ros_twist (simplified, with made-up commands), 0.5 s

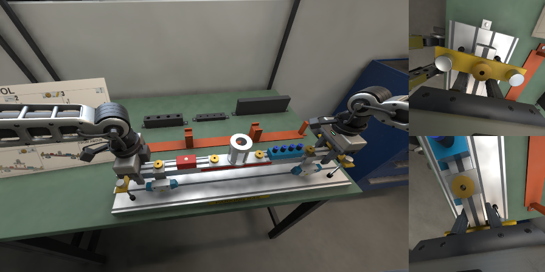R 389 -431 90, 1 0 -100, 100 -1 1, 38. L 389 147 88, 0 0 -100, 100 0 0, 38. Base. Head -7 46. Camera 120 -9 507, 69 -8 -72, -12 -99 0

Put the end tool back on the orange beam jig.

right_twist: {linear: {x: 0.000, y: 0.000, z: 0.000}, angular: {x: 0.00, y: 0.00, z: 0.00}}
right_gripper: {position: 0.038}
left_twist: {linear: {x: 0.001, y: -0.001, z: 0.001}, angular: {x: 0.00, y: 0.00, z: 0.00}}
left_gripper: {position: 0.038}
cmd_vel: {linear: {x: 0.000, y: 0.000}, angular: {z: 0.000}}
head: {pan: 0.00, tilt: 0.00}
